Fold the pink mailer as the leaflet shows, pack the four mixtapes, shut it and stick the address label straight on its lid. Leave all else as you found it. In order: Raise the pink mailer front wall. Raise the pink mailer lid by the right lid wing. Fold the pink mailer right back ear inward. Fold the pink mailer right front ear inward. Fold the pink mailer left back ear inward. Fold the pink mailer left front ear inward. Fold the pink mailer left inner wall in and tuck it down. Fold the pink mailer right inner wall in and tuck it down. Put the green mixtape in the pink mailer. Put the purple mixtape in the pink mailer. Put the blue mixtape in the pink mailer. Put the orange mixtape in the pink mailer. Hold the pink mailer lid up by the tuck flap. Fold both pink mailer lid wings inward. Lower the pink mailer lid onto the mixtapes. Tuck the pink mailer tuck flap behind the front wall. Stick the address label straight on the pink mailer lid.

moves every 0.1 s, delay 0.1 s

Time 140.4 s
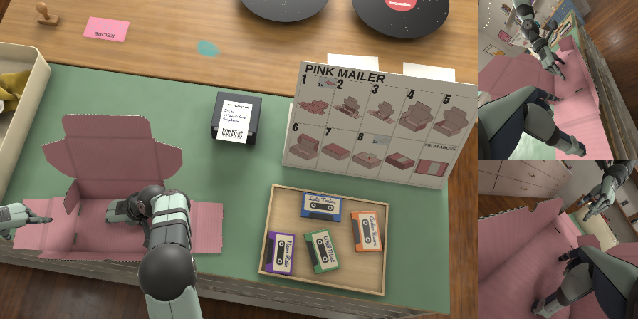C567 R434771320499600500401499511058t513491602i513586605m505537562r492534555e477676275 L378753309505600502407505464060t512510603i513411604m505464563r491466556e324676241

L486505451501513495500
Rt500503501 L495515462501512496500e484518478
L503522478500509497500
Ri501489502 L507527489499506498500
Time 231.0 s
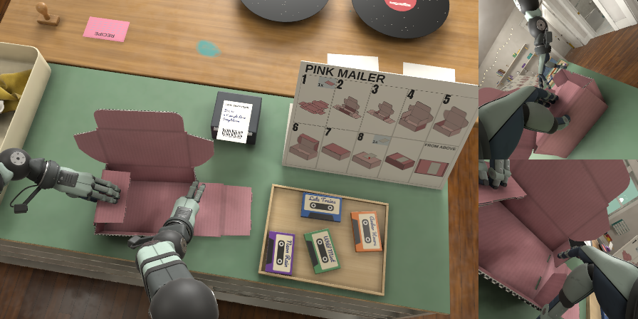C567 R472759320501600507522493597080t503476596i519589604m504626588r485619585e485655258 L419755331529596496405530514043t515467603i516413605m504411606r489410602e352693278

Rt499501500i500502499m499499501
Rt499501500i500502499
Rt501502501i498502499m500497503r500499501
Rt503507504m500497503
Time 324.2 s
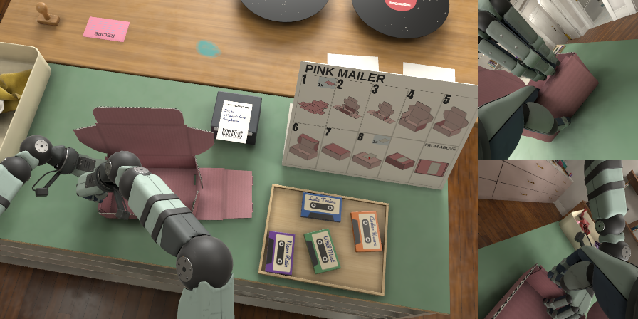C567 R422752330500600500400500504000t510539602i517538604m503543606r490538602e490681278 L421770345521598496403521511008t513470604i518449606m503450605r490447602e369706285

Li500506498
hold
Lt500494498i500507498r500501500
Lt500489496i499509497m500504498
Lr500502500
Li499510496
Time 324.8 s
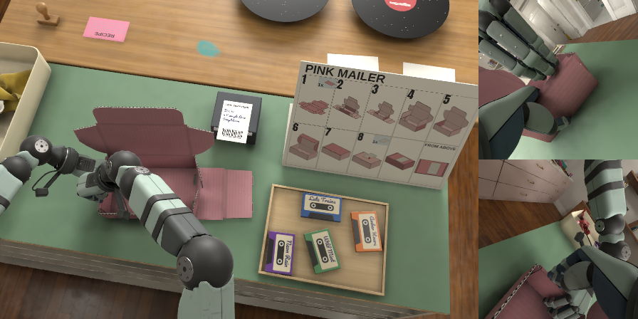C567 R422752330500600500400500505000t510539602i517538604m503543606r490538602e490681278 L421770345521598496403521511006t513469604i518450606m503450605r490449602e369706285

hold
Lr500502499
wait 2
R503504499
R503506499
R503509499
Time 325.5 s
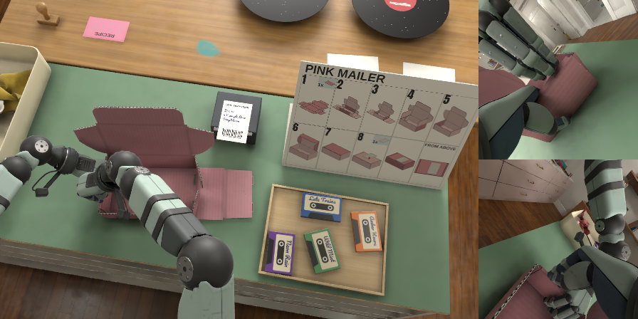C567 R422752330499600500400499504000t510539603i517538604m503543606r490538602e490681278 L421770345521598496403521510006t513469604i518451605m503451604r490451601e369706285

R503512499
R504515498
R504517498
R505519498
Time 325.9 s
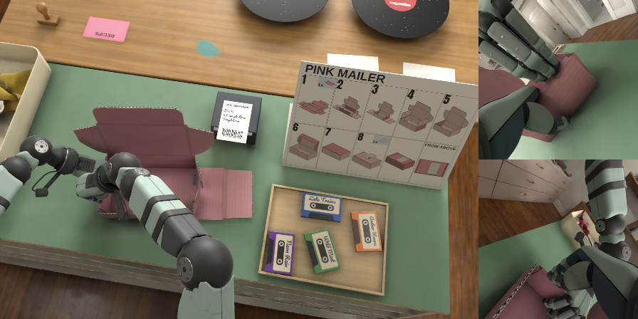C567 R421752330499600502400498504000t510538603i517537604m503541604r490538602e490681279 L421770345520598496403521510005t512469604i518451605m503451604r490451601e369707285

R505521498
hold
hold
R505516498
R505510498
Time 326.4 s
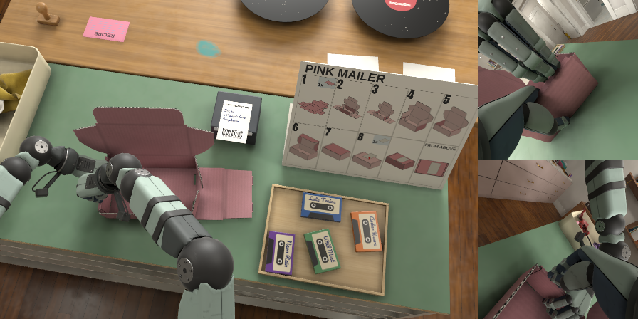C567 R421752330498600502400498504000t510538603i517537604m503541604r490538602e490681279 L421770345520598497403521510005t512469604i518451605m503451604r490451601e369707285

R504505498
R504500498
R504499498
R504499499
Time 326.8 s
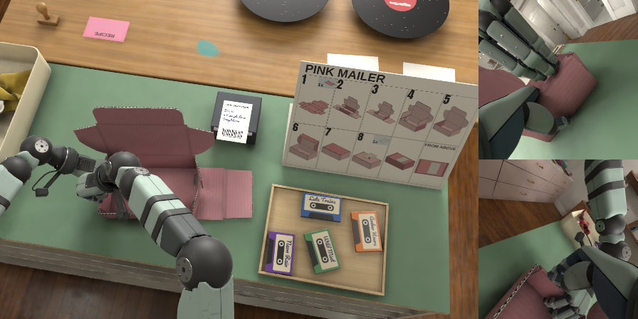C567 R422752330500600500400500505000t510539603i517537604m503543606r490538602e490681278 L421770345520598496403521511005t513469604i518451605m503451604r490451601e369706285

R503499499
hold
hold
hold
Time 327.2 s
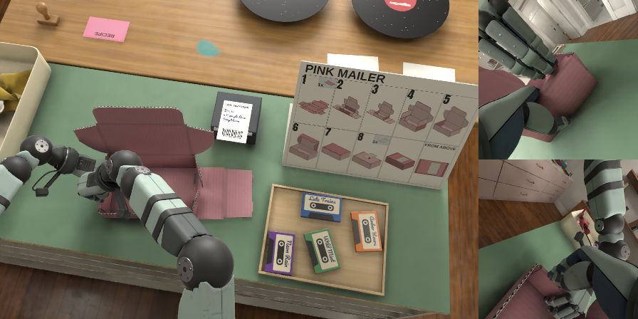C567 R422751330500600500400500505000t510539603i517537604m503543606r490538602e490680278 L421770345520598496403521510005t513469604i518451605m503451604r490451601e369706285

R501503499
R501505499
R502508499
R502512499
R503515499
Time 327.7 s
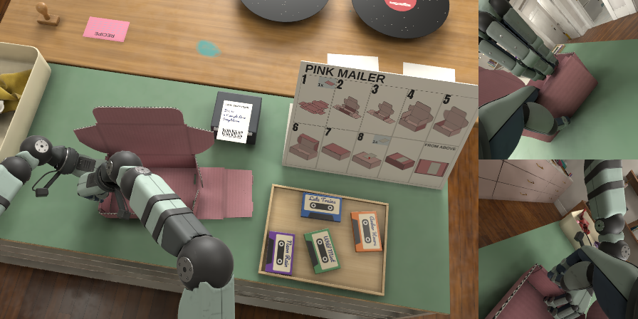C567 R422752330499600501400499505000t510539603i517537604m503541605r490538602e490681278 L421770345520598497403521510005t512469604i518451605m503451604r490451601e369706285

R503518498
R504520498
R505521498
hold
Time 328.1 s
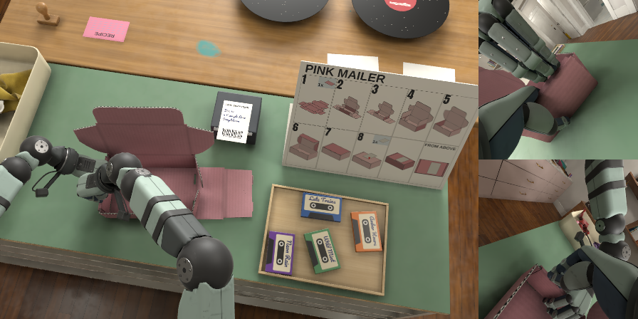C567 R421752330498600502400498504000t510538603i517537604m504540603r490538602e490681279 L421770345520598497403521510005t512469604i518451605m503451604r490451601e369707285

Rm500497501
hold
R505521499
hold
Lt501493498i500507498
Lt501498499i500502499m500501499
Lt500501500i500499500m500499500r500499500
hold
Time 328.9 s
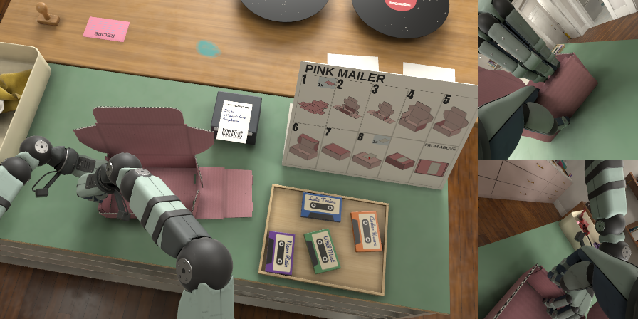C567 R421752330499600502400498504000t510538603i517537604m503540603r490538602e490682279 L421770345520598497403521510007t512470604i518450605m503451604r490451601e370707285

Li500499500m500499500r500498500
Lt500501500m500499500
Lt500503500i500498500m500497500r500497500
Lt500508500i500493499m500493500r500493500
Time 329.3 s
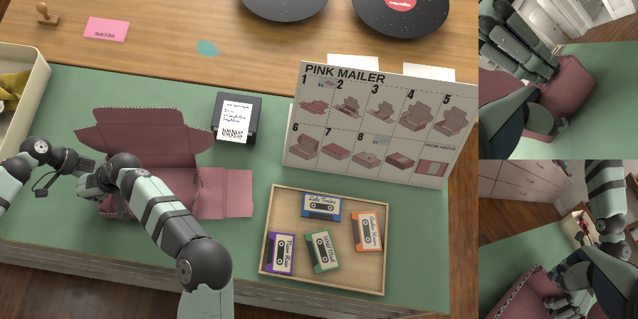C567 R421752330499600502400498504000t510538603i517537604m503540603r490538602e490682279 L421769344521598497403521510010t512471604i518448606m503449604r490449601e369707285

Li499493499r500494501
Li499494499
Li499496500m500498501r500498501
Lt501501500i500500501
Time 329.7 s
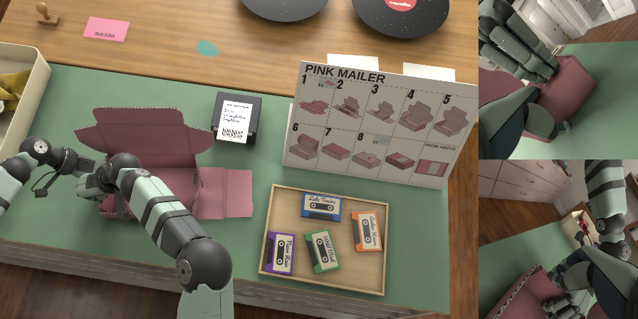C567 R421752330499600502400499504000t510538603i517537604m503540603r490538602e490682279 L421769344521598497403521511024t512478604i517440605m503442605r490443602e369707285

Li500502501m501499501
Lm501500500
hold
Li501502500
Rt503505499m500500501r500504500 Lm500501500
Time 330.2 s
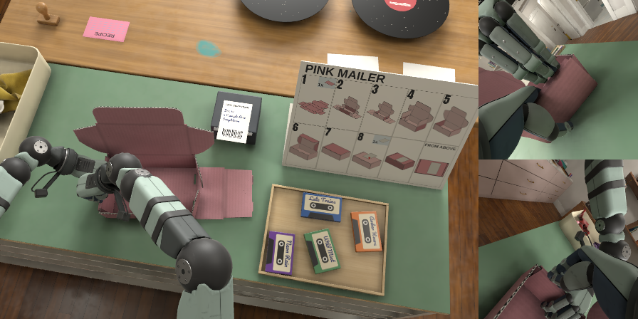C567 R421752330499600502400499504000t510538603i517537604m503540603r490538602e490682279 L421769344521598497403521511025t513479604i517441606m504441605r490442602e369707285

Rt503506499m500499501 Li501502499
Rt503507498 Li500502499
Rt504508497i500497499 L500502502i500502499
Rt504509496m500498500 L500503503
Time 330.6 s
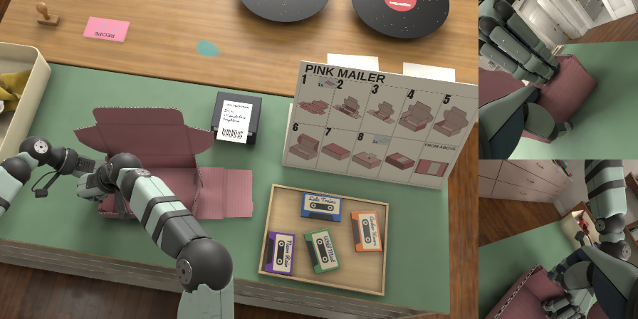C567 R421752330499600502400499504000t510539603i517538604m503540603r490542602e490682279 L421770345521598497403521511024t513479604i518442605m504442606r490442602e370707285

Rt504510496i500496498m501497500
Rt504511496
Rt503507497m500495500r500496500 Lt499501501i499502500
Rt502503499i499498499m500497501
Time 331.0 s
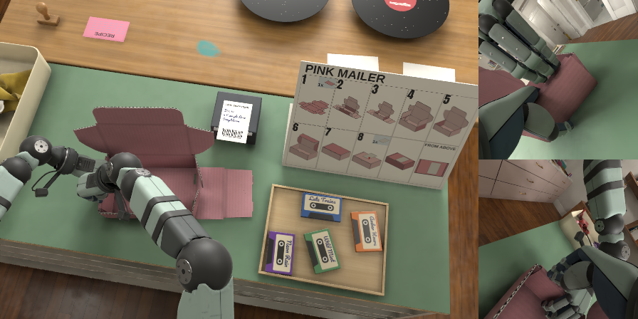C567 R421752330499600502400498505000t511539603i518538604m504540603r490542602e490682279 L421770345521598497403521511024t513478604i518442605m504442605r490442602e370708286

Lt499502501
R505518498
R505514498
R505509498 Lt498502500
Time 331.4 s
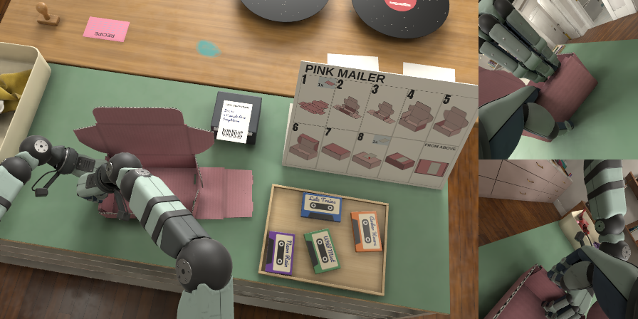C567 R421752330499600502400499505000t511538603i518538604m503540604r490538602e490682279 L421770345521598496403521511023t514478605i517442605m504442606r490442602e370708285

R505504498 Lt497503500
R505499497t503504499i499499500m500499500r500504500 Li500501500
R504495497t503505499
R502493498t503503499i500497499m501495498r500499500 Lt496503500
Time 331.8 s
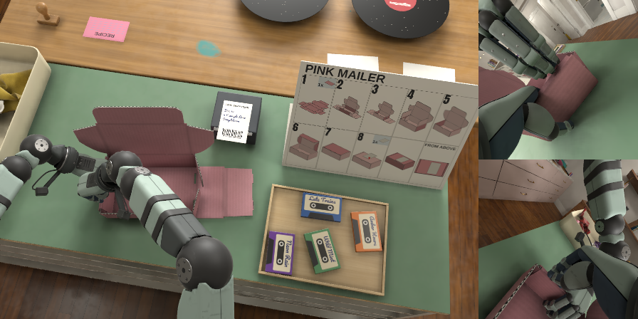C567 R423751330500600500400500505000t510540603i517539604m503543606r490541602e491680278 L421770346521598496403521511024t514478604i517442605m504442606r490442602e370707285

R500492499i500499499m501497498r500501500
R499494499t503502500 L500502498
Rt503502500 Lt497503501
Rt503504499
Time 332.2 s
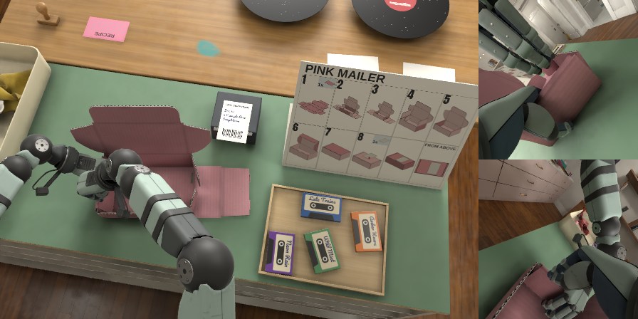C567 R423749330500600500400500505000t510539603i517538604m504543606r490542602e491679277 L421770346521598496403521511024t513479604i517442605m504442605r490442602e370707285

Rt503502499
Rt503503499
Rt503505498i500499499m500496498
Rt504508497i499497499m500495498 Lt497504500
Li501501500
Rt504508497
Rt504511495i500495497m501494496
Rt505512495i500494497 Li500501499
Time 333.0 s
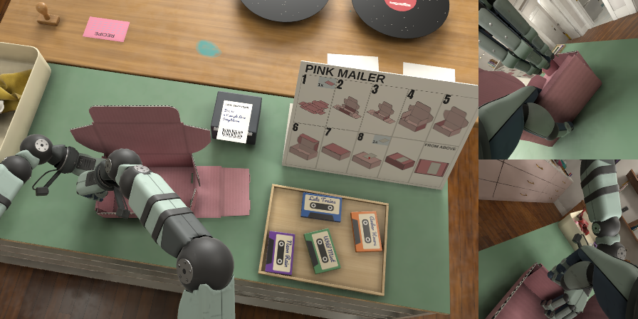C567 R422749330500600500400500505000t510540602i517538604m503543606r490542602e490679277 L421770346521598496403521511025t512479605i518442606m504442605r490442602e370707285

Rt505515493i499492496m501493496
R502499500t505515492 Lt499502500m500502500r500502500
R510495500t503506497i498499499m500499498r499506501 L499500499t500501500i500499500m500505500r500506500
R521490502t501486502i499514503m500513500r499514501 L498497499m500506500
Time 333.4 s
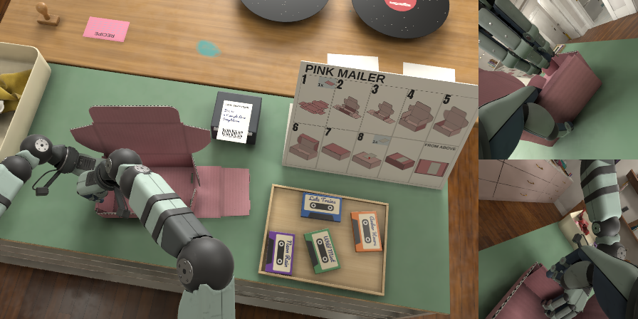C567 R424748330500600500400500505000t512542602i519537603m503543605r490543602e491678277 L421770346521598496403521511024t512479604i518442605m504443606r490444602e370707285

R532491505500499500500t501473503i500528503m500522500r500523501 L499496499t500499500m500501499
R540496508t502471503i500525502r501517500 L500496498t501493499i499502500
R545500510500499500500t502478502i499519500m500514500 L501497499t501488497i499505499m500499499
R549501512500499500500i499509499r500506499 Lt501488497i499506499m500502499r500502499
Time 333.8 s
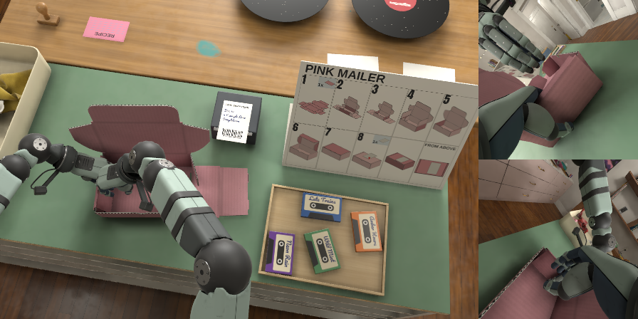C567 R440746334500600500400500504036t513516605i518563606m503565606r490564603e500677276 L421769346521598496403521510020t513477604i517443605m504444605r490447603e369706285

R548499512500499500500 L501499498i500504499
R547497513500499500500 Li500504499m500503499r500503499
R544498515500499500500 Li500504499m500503500
R544501517500499500500 Lt500495499
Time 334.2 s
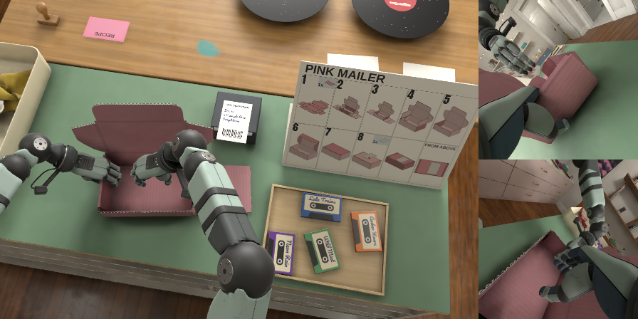C567 R460746340500600500400500502044t513511605i518567605m503568605r489568602e508679275 L421768346521598496403521511013t513472603i517446604m504447604r490449602e369706285

R543503517498499499500 Lt500494499
R542505516496499499500 Li500503500
R533508513496499500500 Lm500502499
R524510510496500500500 Lt501494498i500504499m500503499r500502500
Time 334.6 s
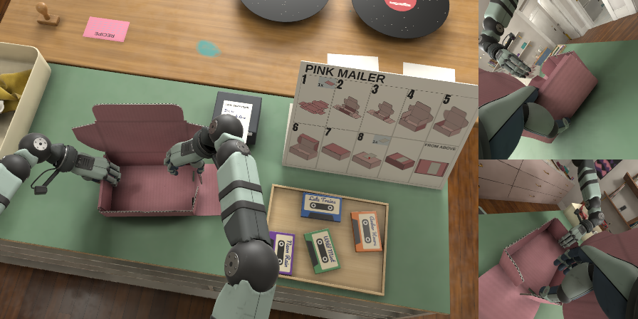C567 R477748347500600495400500501044t513511605i518567605m503568605r489568602e509690279 L421769346521598496403521511011t513471603i517447605m504448605r490449602e369706285

R513507505 Lt501493498i500505499
hold
Lr500502499
Lm500502499r500501500
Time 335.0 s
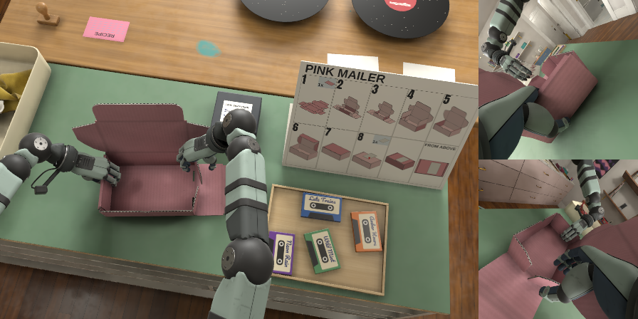C567 R480750349500600493400500501044t513511605i518567605m503568605r489568602e508695281 L421769346521598496403521511009t513471603i517449604m504449604r490451602e369706285

hold
Lt501493498
L500499498m500502500
R499500497 L500498496r500502499
L499497496
Lm500502499
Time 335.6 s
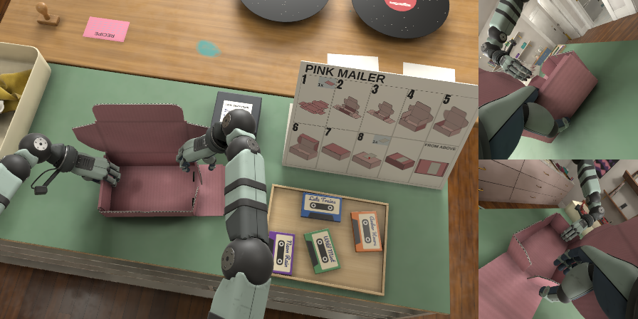C567 R480750349500600493400500501044t513511605i518567605m503568605r489568602e508694281 L421768345521598496403521510009t513471603i517449604m504450604r490451602e368705285

Lt501492498
hold
R500500498
R497508500500498500500 L501502498
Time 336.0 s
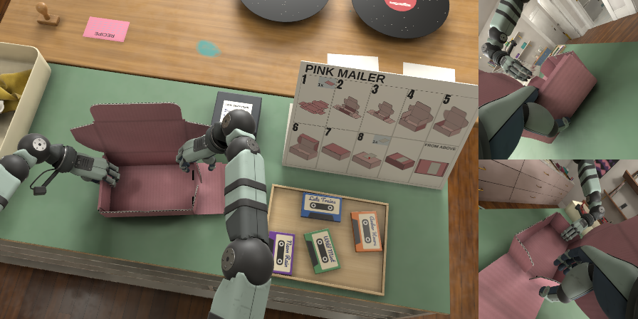C567 R480750349500600493400500501044t513511605i518567605m503568605r489568602e508694281 L421768345520598496403521510008t513470603i517449604m504450604r490452602e368705285

R495517503501496500500 L501504498t500493498i500504499m500503499r500501500
R495524502
R497525500500498500500
R499516497 L500499498
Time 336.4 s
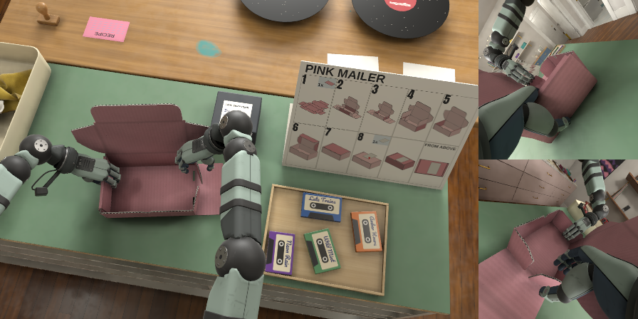C567 R479758351500600494400500497044t513511605i518567605m503568605r489568602e503704283 L421770345521598496403521510007t513470603i518449604m503451604r490452602e369706285

R500506496
hold
hold
hold
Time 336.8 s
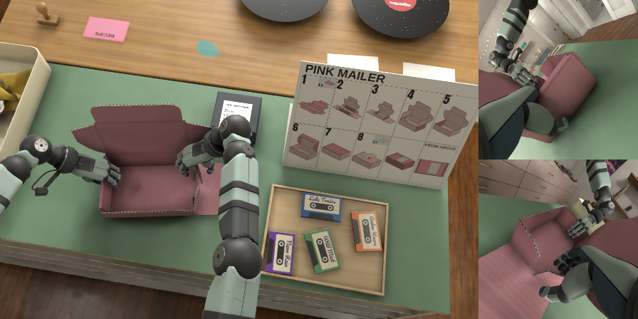C567 R479761351500600493400500496044t513511605i518567605m503568605r489568602e503705283 L421770345521598496403521510007t513470604i518450604m503451604r490452602e369706285

hold
hold
R500499496
hold
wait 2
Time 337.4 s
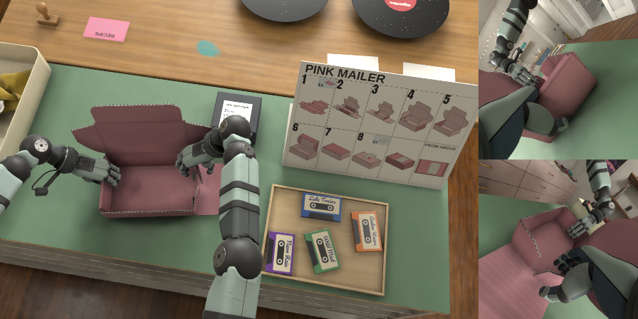C567 R479761350500600493400500496044t513511605i518567605m503568605r489568602e504705283 L421770345521598496403521511007t513470604i518449604m503451604r490452602e369706285

Rt500505500i500497500m500496500r500497500
Rt500506500i500495500m500495500r500495500
Rt500506500i500495500m500495500r500495500
Rt500505500i500495500m500495500r500495500
Rt500505500i500495500m500495500r500495500
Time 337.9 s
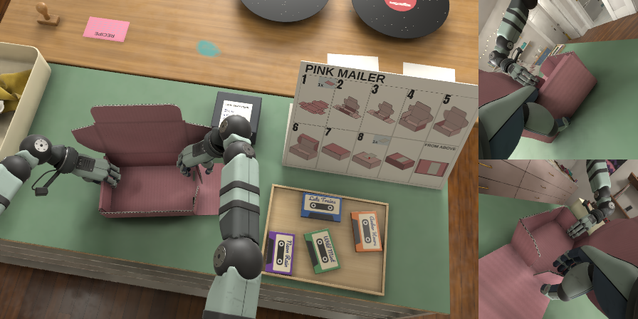C567 R479761350500600493400500496033t513517605i518563605m503563605r489563602e504705283 L421770345521598496403521511007t513470604i518449604m503451604r490452602e369706285

Rt500505500i500495500m500494500r500495500
Rt500506500i500495500m500494500r500495500
Rt500506500i500495500m500494500r500495500
Rt500505500i500495500m500494500r500495500
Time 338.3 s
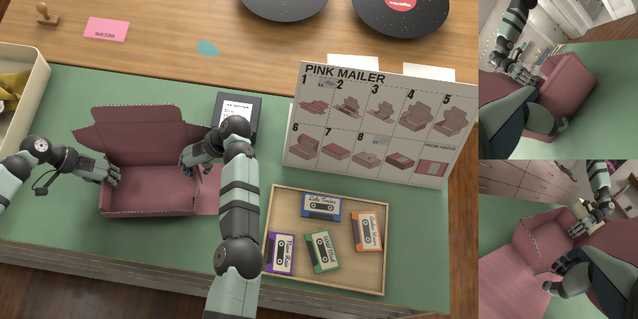C567 R479761350500600493400500496021t513523605i518557605m503556606r489557602e504705283 L421770345521598496403521511007t513470604i518449604m503451604r490452602e369706285

Rt499506500i500494500m500494500r500495500
Rt499506500i500494500m500494500r500495500
Rt500506500i500494500m500494500r500495500
Rt500507500i500494500m500494500r500495500
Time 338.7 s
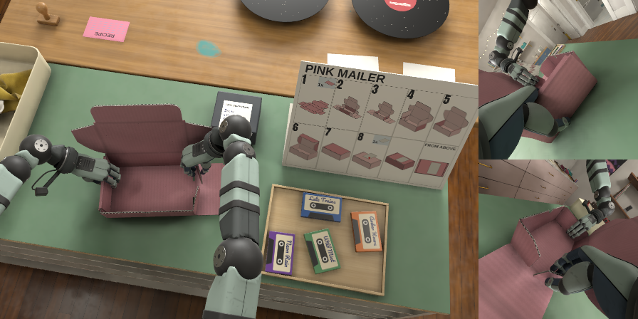C567 R479761350500600493400500496007t512529605i518550606m503549606r489551602e504705283 L421770345521598496403521511007t513470604i518450604m503451604r490452602e369706285

Rt500504500i500494500m500494500r500499500
Rt500505499m500498499r500498499
R500499497t501510496i499497498m500497497r500497499
Rt502515494i499495497m501496497
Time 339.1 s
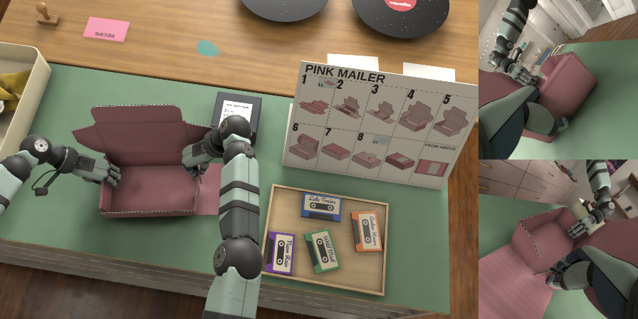C567 R479761350500600494400500496001t512531606i518544606m503546607r489550603e504705283 L421770345521598496403521511007t513470603i518449604m503451604r490452602e369706285

Rt502516494i499495497m501494497r501496499
Ri500494497
R500499497501501500500i500493497m500493497
R500500497503501500500r500496498
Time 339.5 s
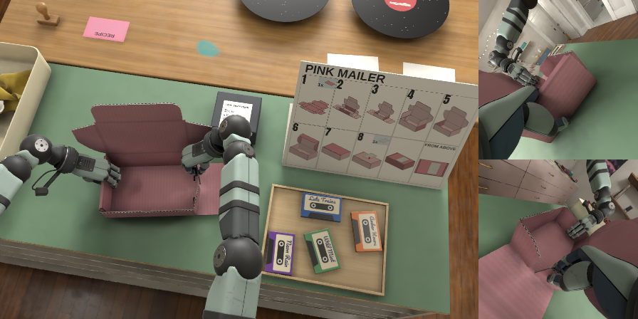C567 R478761350500600494400500496000t513534605i518544605m504547606r490550603e504704283 L421770345521598496403521510007t513470603i518449604m503451604r489452602e369706285

R500502496505500500500
R500502494506500500500
R501503493507501500500
R501503493508501500500
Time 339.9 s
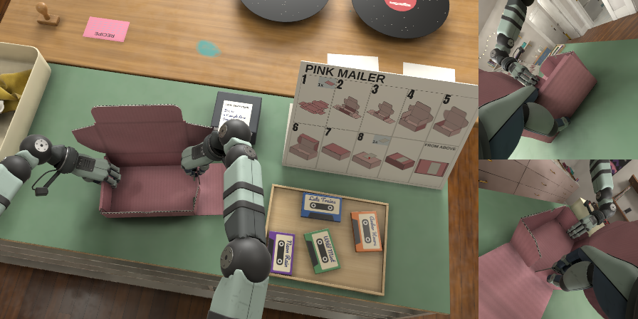C567 R478761349500600501400500496000t512534605i518544605m503546606r489549602e509696281 L421770345520598496403521510007t513470603i518449604m503451604r489452602e369706285

R501504494507500501500
R500505495505500501500 Lt501493498i500504499m500504499
R500505496503500500500
hold
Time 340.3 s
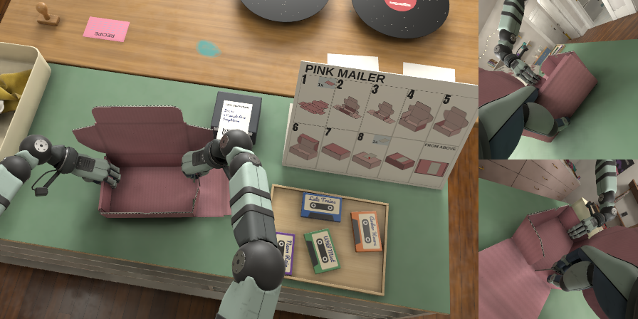C567 R478762348499599511400500497000t512534605i518544605m503546606r489549602e513692278 L421770345520598496403521511006t513470603i518450604m503452604r489452602e369706285

hold
Lt501494498
Lt500498500i500501500m500501500
Lt500501500i500499500m500499500r500499500
hold
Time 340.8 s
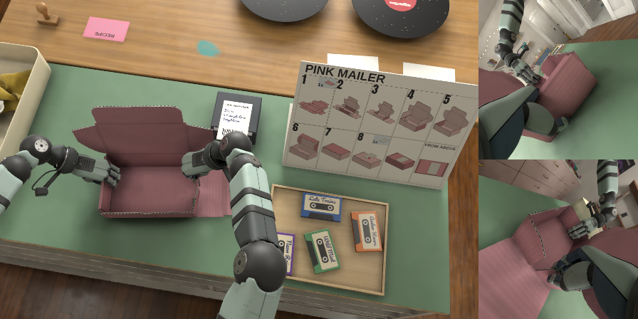C567 R478762348500599511400500497000t512534605i518544605m503546606r489549602e513691278 L421770345520598496403521511007t512470604i518450605m503451605r489452602e369706285

Lt500501500i500499500m500499500r500499500
Li500499500r500499500
hold
Ri499495498m501492497r501498499 Lm500500499
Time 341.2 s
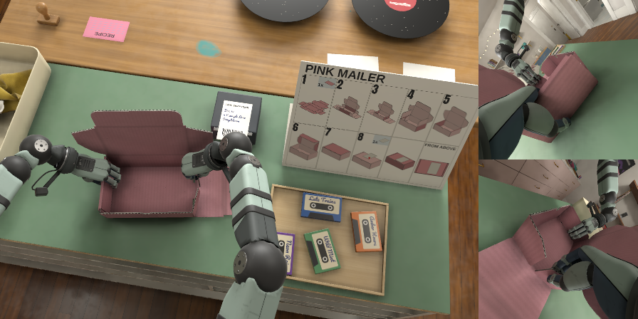C567 R478762348500599511400500496000t512534605i518544605m503546606r489549602e513691278 L421769345521598496403521511011t512472604i518447605m503449605r489450602e369706285

hold
Li500501499
hold
hold
R501503498502501500500
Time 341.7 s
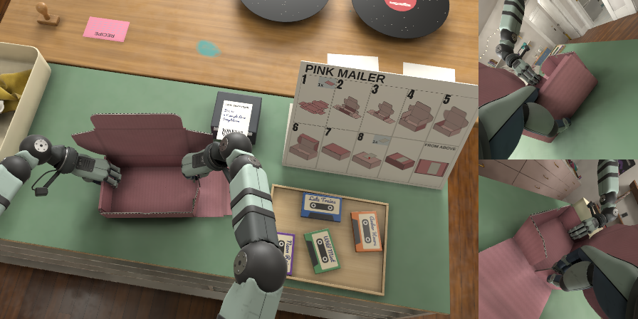C567 R478762348500599511400500496000t512534605i518544605m503546606r490549602e513691278 L421769345521598496403521511012t512472604i518447604m503449605r489450602e369707285

R501504497504501500500 Li500502500
R501504497505500500500e508499497 Lm500502500
R501505497505500500500e508500497
R501505497505500500500e506500497 Lm500502499
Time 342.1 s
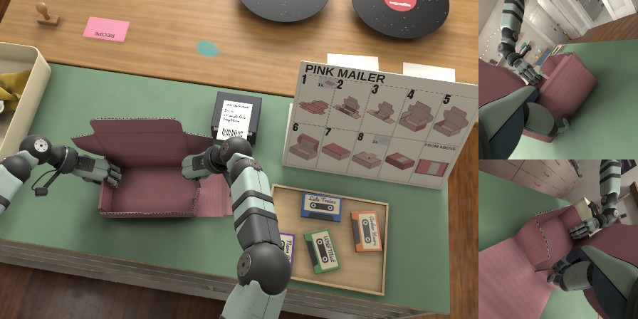C567 R478763347499599517400500496000t512534605i518544605m503546606r490549602e516689276 L421769345521598496403521511011t512472604i518447605m503449605r489450602e369706285

R501505497505501500500
R501505497
Rt503514495m500492495r500498499
R501504498500500499500
